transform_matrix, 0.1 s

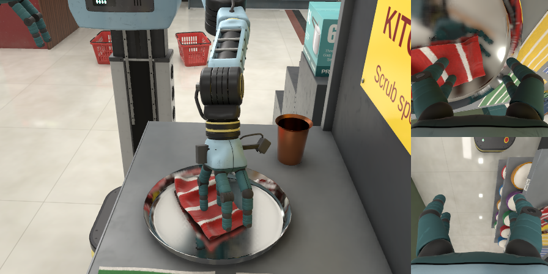R 422 -161 260, 0 0 -100, 0 100 0, 112, tips 19 -66 131, 19 66 131, -19 66 131, -19 -66 131. L 713 314 39, 36 5 -93, 84 41 35, 97, tips 19 53 131, 19 -60 129, -19 -53 131, -19 53 131. Camera 1264 315 507, -87 -5 -50, -6 100 0
right matrix: -1.000 0.000 -0.002 0.422 0.000 1.000 0.000 -0.161 0.002 0.000 -1.000 0.260; gripper: 0.112; thumb: 0.019 -0.066 0.131; index: 0.019 0.066 0.131; middle: -0.019 0.066 0.131; ring: -0.019 -0.066 0.131
left matrix: -0.397 0.844 0.361 0.713 0.911 0.409 0.046 0.314 -0.109 0.347 -0.931 0.039; gripper: 0.097; thumb: 0.019 0.053 0.131; index: 0.019 -0.060 0.129; middle: -0.019 -0.053 0.131; ring: -0.019 0.053 0.131

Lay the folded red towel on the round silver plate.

right matrix: -1.000 0.000 -0.002 0.423 0.000 1.000 -0.001 -0.161 0.002 -0.001 -1.000 0.259
left matrix: -0.397 0.837 0.376 0.715 0.911 0.410 0.048 0.314 -0.114 0.361 -0.925 0.058; gripper: 0.105; index: 0.019 -0.067 0.128
